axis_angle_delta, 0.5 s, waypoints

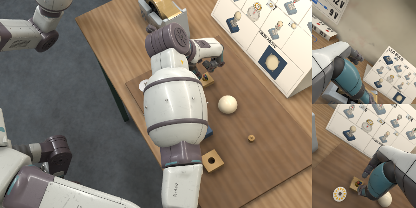R 731 -88 69, 0 0 -100, 99 11 0, 12, tips 21 35 153, 23 79 155, 8 55 92. L 680 257 223, 50 -77 -40, -81 -58 10, 119, tips 21 13 152, 30 -130 154, 6 -130 154. Camera 460 -693 957, 9 53 -84, 92 -37 -14

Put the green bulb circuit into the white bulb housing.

right position: -0.1 0.1 -2.0; gripper: 1.0; thumb: 0.0 0.1 0.0; index: 0.0 0.0 0.0; middle: 0.0 0.0 0.1
left position: 0.0 0.0 0.0
